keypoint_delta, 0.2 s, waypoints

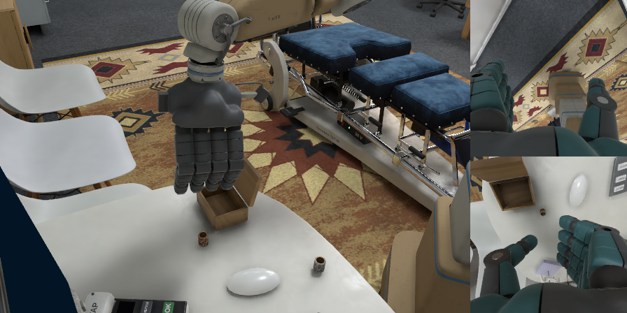R -61 502 618, -8 99 -15, 30 -12 -95, 41, tips 0 -36 180, 43 30 183, 14 30 183, -14 30 183, -43 30 183. L 801 433 177, 0 100 0, -94 0 33, 156, tips 0 97 180, 43 -93 183, 14 -93 183, -14 -93 183, -43 -93 183. Camera 1450, 0 60 80, 100 -1 0

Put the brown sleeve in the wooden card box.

R500505500502500496499501505t500501501i500502500m500502500r500502500l500502500 L500507500500500500500501500
